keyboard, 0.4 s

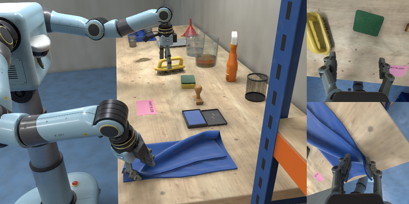R -58 517 594, 22 92 31, -52 38 -77, 40. L 39 433 1219, 0 100 7, 15 6 -99, 104. Camera 1441, -2 46 89, 100 5 0

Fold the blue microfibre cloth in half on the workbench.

R> a2 r6 s3
